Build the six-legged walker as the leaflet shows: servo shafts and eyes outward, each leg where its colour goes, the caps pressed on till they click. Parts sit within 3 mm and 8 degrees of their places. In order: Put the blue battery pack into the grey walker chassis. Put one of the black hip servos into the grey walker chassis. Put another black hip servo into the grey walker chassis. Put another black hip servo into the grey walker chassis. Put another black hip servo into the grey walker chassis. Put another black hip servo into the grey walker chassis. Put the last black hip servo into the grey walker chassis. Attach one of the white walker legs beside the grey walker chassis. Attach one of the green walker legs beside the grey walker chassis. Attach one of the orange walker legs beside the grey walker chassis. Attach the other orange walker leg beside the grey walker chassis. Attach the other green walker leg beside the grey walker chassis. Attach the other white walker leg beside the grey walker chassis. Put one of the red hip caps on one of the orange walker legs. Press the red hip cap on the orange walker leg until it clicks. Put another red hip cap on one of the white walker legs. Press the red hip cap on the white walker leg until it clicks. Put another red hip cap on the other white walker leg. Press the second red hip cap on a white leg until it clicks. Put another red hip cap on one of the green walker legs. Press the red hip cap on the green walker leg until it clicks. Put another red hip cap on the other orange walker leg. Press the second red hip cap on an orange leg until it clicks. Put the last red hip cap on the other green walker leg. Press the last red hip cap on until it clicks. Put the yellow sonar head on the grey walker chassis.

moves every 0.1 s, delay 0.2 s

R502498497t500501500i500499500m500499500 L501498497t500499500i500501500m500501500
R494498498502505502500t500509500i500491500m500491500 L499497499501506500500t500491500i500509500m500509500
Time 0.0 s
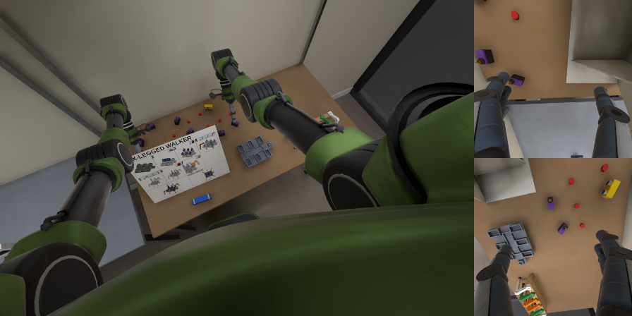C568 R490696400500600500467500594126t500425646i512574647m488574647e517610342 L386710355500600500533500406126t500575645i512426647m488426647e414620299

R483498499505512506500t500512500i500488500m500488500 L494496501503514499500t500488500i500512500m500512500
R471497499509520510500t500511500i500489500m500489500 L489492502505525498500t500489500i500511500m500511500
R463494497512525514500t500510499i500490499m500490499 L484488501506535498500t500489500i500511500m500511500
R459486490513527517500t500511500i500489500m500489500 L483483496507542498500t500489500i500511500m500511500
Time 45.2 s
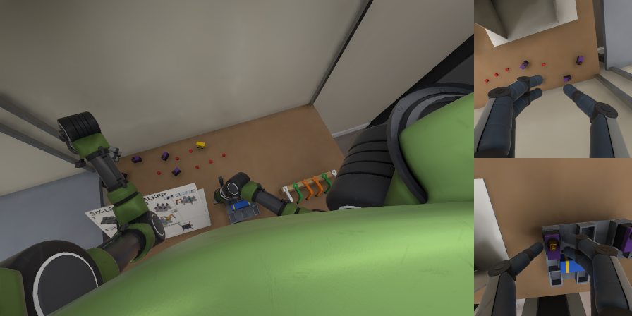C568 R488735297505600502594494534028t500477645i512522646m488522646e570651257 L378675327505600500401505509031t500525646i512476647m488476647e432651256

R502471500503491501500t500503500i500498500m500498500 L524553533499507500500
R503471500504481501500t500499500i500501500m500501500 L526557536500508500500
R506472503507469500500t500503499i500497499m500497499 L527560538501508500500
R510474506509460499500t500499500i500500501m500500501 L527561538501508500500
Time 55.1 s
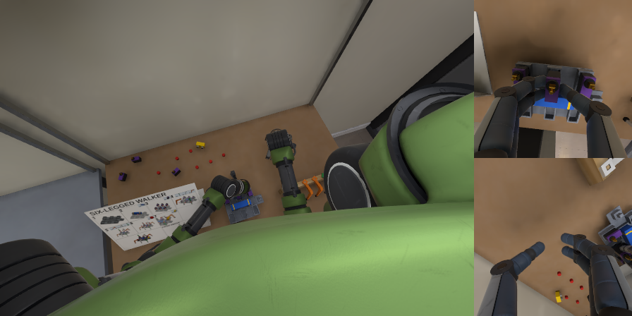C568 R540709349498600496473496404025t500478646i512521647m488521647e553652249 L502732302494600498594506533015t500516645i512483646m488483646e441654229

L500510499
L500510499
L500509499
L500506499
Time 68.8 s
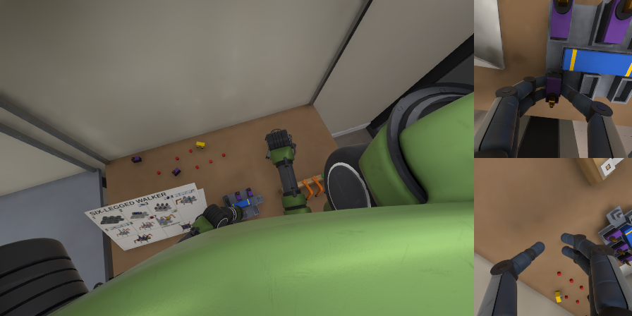C568 R540709349498600496473496404025t500478646i512521647m488521647e553652250 L495737276494600499594506533015t500517645i512485646m488485646e424650214

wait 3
L500500500t500495499i500504499m500504499
Lt500499500i500501500m500501500
Lt500501500i500498500m500498500
Lt500503500i500497500m500497500
Lt500504500i500496500m500496500
Lt500505500i500494500m500495500
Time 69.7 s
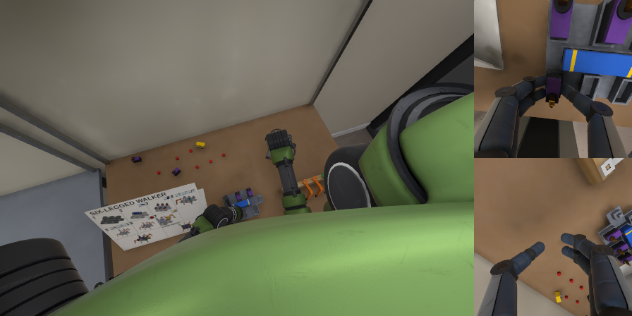C568 R540709349498600496473496404025t500478646i512521647m488521647e553652250 L495738276494600499594506533019t500519645i512483647m488483647e424650214

hold
L500500499m500497500
hold
hold
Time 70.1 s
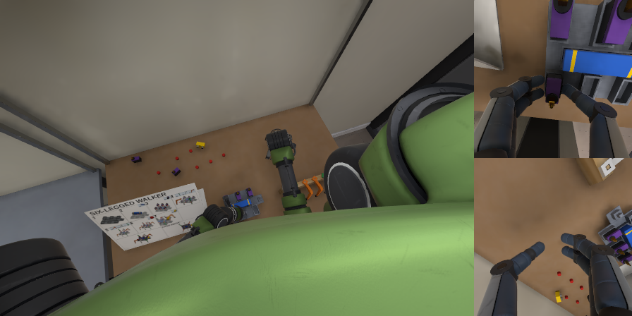C568 R540709349498600496473496404025t500478646i512521647m488521647e553652250 L495738276494600499594506533029t500524645i512477647m488477647e424650214

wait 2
L500496499
L500492499t500501500m500499500
L500483500
L500475501
L498469505499505502500
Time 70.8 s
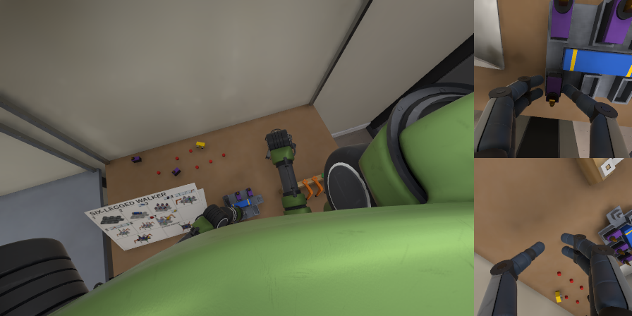C568 R540709349498600496473496404025t500478646i512521647m488521647e553652249 L495735276494600499594506533030t500524645i512477647m488477647e424650213

L495468512497510504500
L489471528496515506500
L483475544496519507500
L476482558496521508500
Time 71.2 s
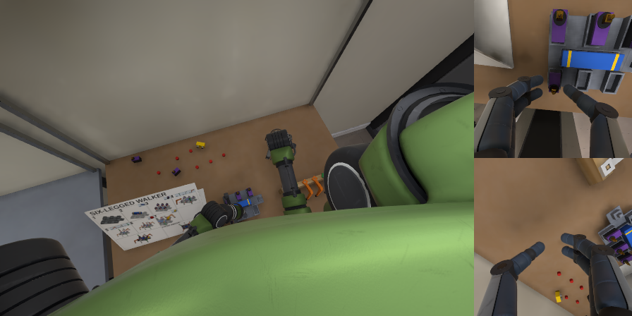C568 R540709349499600496473496404025t500478646i512521647m488521647e553652250 L493725280491600498597509523031t500525645i512477647m488477647e427650213

L471487565496523508500
L465493568495523507500
L460496567495523506500
L452500561496522504500
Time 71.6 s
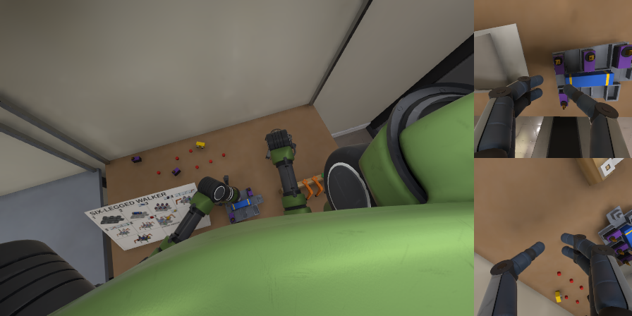C568 R540709349498600496473496404025t500478646i512521647m488521647e553652249 L483720301482598496598518497031t500525645i512477647m488477647e440654225

L445501553498521502500
L437503543499519500500
L431504535500517499500
L427506528501516498500
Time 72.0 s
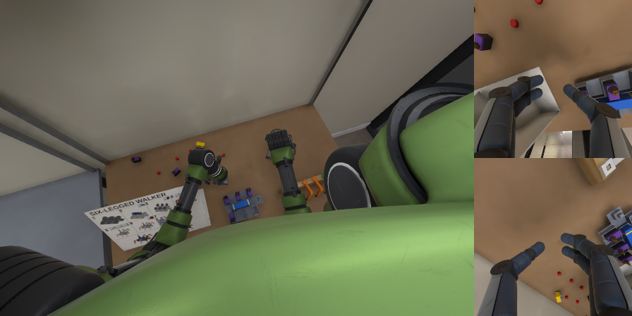C568 R540709349498600496473495404025t500478646i512521647m488521647e553652249 L468720318479598497595520474031t500525645i512477647m488477647e446654241

L425506524502515497500
L424508522502515496500
L425510520502516496500
L434515516500517495500
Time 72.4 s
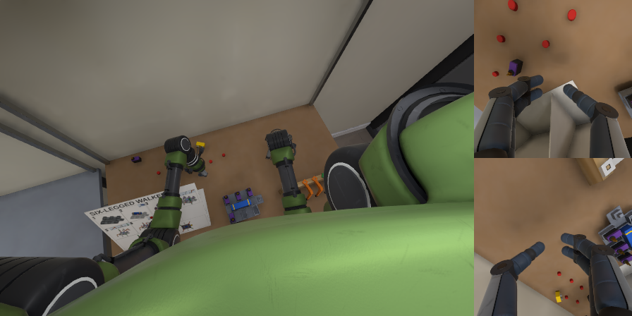C568 R540709349498600496473496404025t500478646i512521647m488521647e553652249 L443722328483598502589517457031t500525645i512477647m488477647e443653250

L445518513499517494500
L463520507498515494500
L478519503497512494500
L491518500
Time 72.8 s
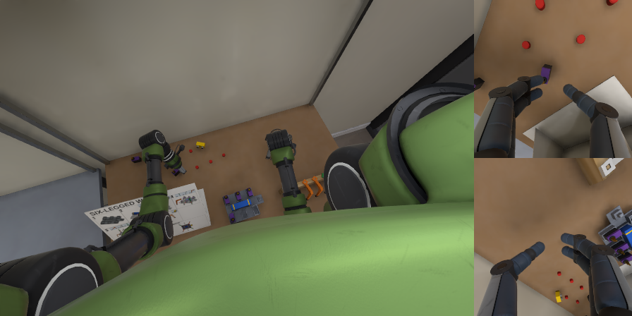C568 R540709348498600496473496404025t500478646i512521647m488521647e553652249 L421727334491599505580511440031t500525645i512477647m488477647e436650262

L497517499
L500513499500501500500
L500509499
L500505499
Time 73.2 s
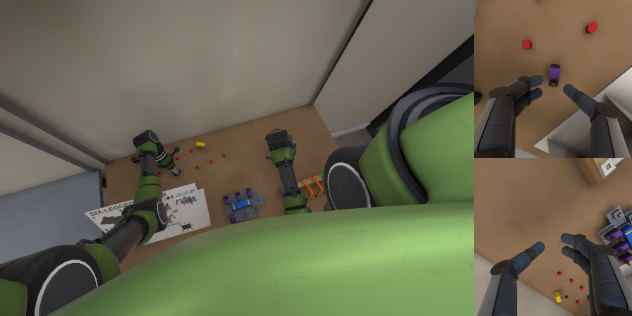C568 R541709348498600496473496404025t500478646i512521647m488521647e553652249 L417734334496600504575506434031t500525645i512477647m488477647e433648267

hold
hold
hold
L501504500
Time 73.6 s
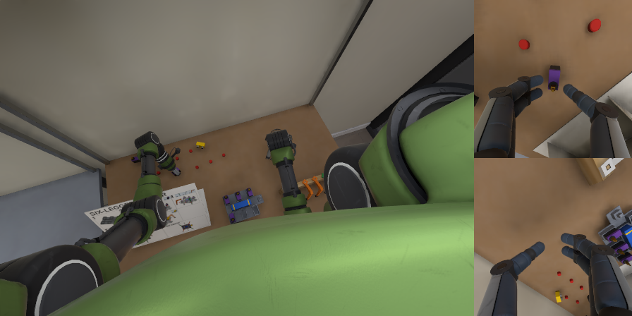C568 R541709348498600496473496404025t500478646i512521647m488521647e553652249 L417736334496600504574506433031t500525645i512477647m488477647e433647268

L501509500500499500500
L501514500
L500516500
L500515500
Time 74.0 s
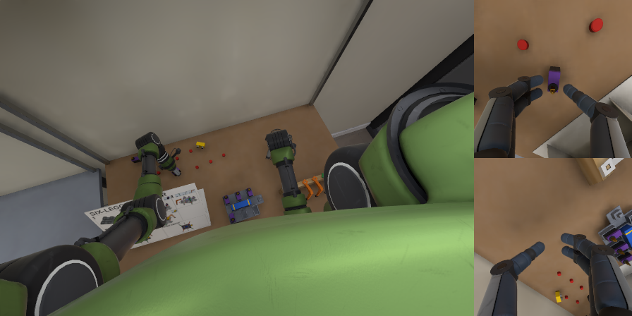C568 R540709348498600496473496404025t500478646i512521647m488521647e553652249 L417738335496600504575506434031t500525645i512477647m488477647e432647269

L500513499t500496500i500505500m500504500
L500509499t500495500m500505500
L500506498t500495500i500505500m500505500
L501503499t500495500i500506500m500505500
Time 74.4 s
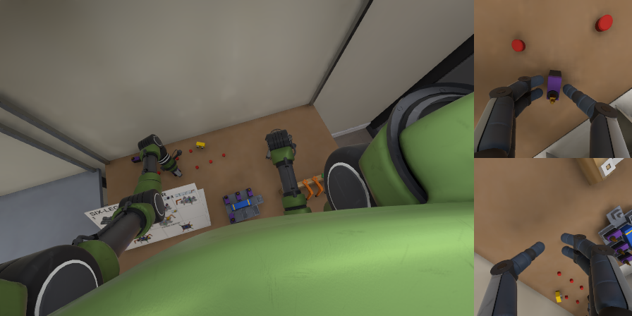C568 R541709348498600496473496404025t500478646i512521647m488521647e553652249 L417743335496600504575506434025t500522645i512480647m488479647e431645272

L500501499t500495500i500505500m500505500
Lt500495500i500506500m500505500
Lt500501500i500501500m500502500
Lt500496498i500504498m500503498
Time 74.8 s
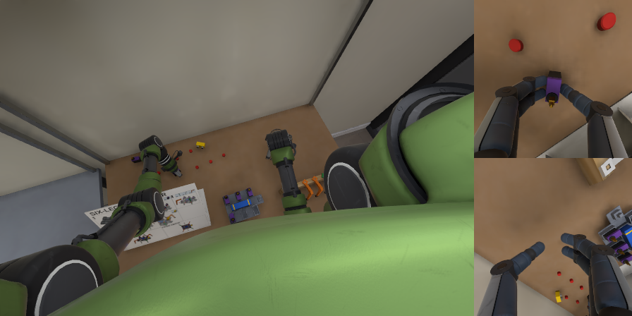C568 R540709348498600496473496404025t500478646i512521647m488521647e553652249 L417744335496600504575506434017t500519646i512484647m488484647e431645273

R500498499 Lt500491496i500507497m500506497
R499489494499499500500 L501497499t500488495i500509496m500508497
R497478487499498500500 L501492499
R495464480498496499500 L501485499
R494455473497495499500 L501478498500499500500
R493446469497494499500 L505472498499496501500t500490497
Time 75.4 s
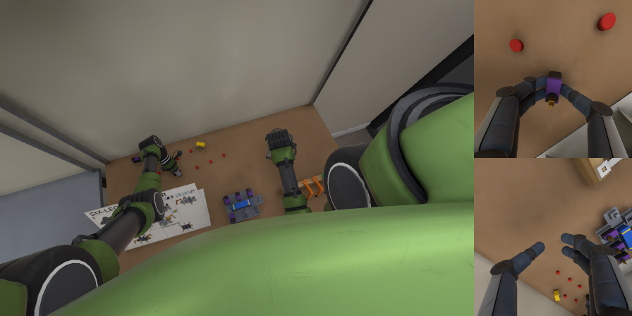C568 R540703345499600495475495403025t500478646i512521647m488521647e554651246 L418742334496600504575506434015t500517645i512485646m488484646e432646271

R493443467496494499500 L513469497499492502500
R493445469496494499500 L529468493499488503500
R494451472495494499500 L546470488499485504500
R495461477496495499500 L562473483499483504500
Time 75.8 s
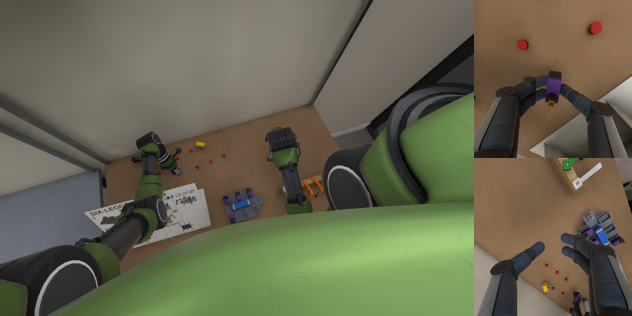C568 R538687336501600492481492402025t500478646i512521647m488521647e557650242 L420734334494600503579506439015t500517645i512485646m488484646e435649265

R496471483497496500500 L572477479499482504500
R498482490498498500500 L577480476500482504500
L577482474500482503500
L576484470501482503500
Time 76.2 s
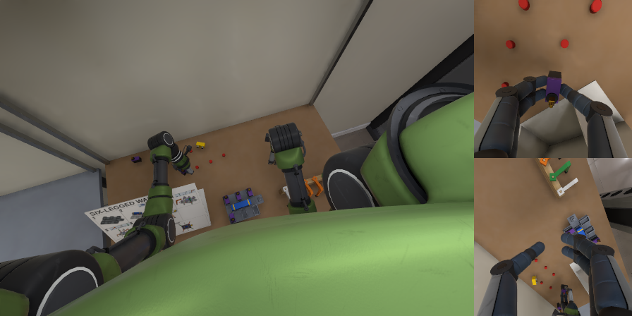C568 R536673328502599488486488402025t500478646i512521647m488521647e558650243 L444724328487599499590511458015t500517645i512485646m488484646e443653251

L574485465501482502500
L570487458501481501500
R500500498 L567489452501480499500
L563492447502479498500
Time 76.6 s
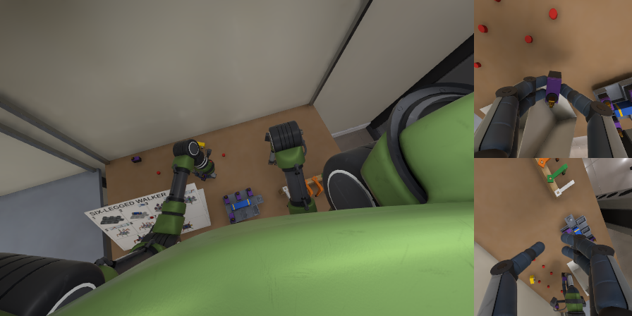C568 R536672328502599487487488402025t500478646i512521647m488521647e558650244 L470718317484599497596515478015t500517645i512485646m488484646e445654238

L561495444503479497500
L558501442503479496500
L555508442503479495500
L548515447503480494500
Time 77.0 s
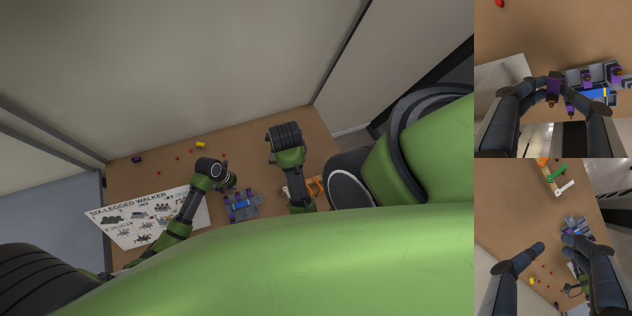C568 R536673328502599487487488402025t500478646i512521647m488521647e558650244 L492716299486599496599514503015t500517645i512485646m488484646e440654226

L540521455503481494500
L528525468503484495500
L517527480503487496500
L508525490
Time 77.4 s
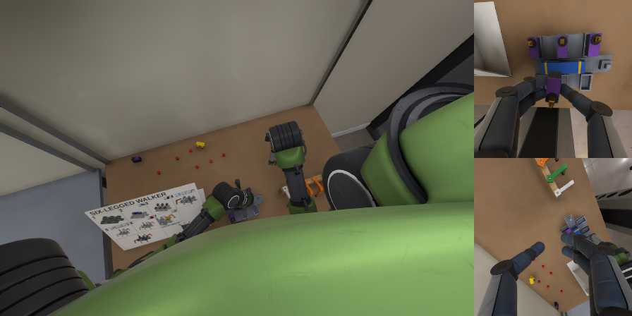C568 R536673328502599487487488402025t500478646i512521647m488521647e558650244 L506721285492600496597509524015t500517645i512485646m488484646e432653223

L502521496
L501515499501499499500
L500510500
L500506500
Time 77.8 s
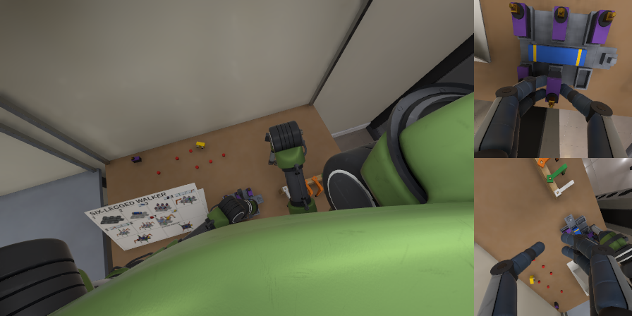C568 R536673328502599487487488402025t500478646i512521647m488521647e558650244 L509729281494600498594506532015t500517645i512485646m488484646e431653223

hold
L500501499
L500500499
hold
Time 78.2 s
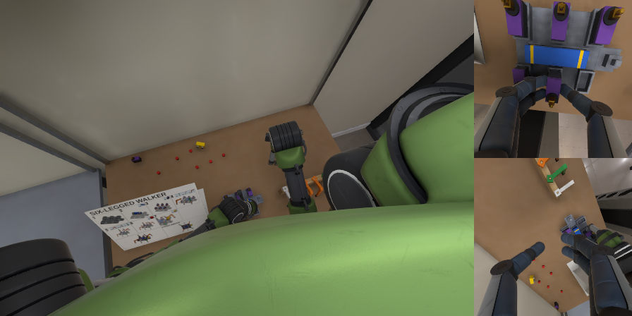C568 R536673328502599487487488402025t500478646i512521647m488521647e558650244 L509732281495600498594506533015t500517645i512485646m488484646e431653223

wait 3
L500502499500498500500
L499505499
L499508499500498500500
L500509500
L500510499
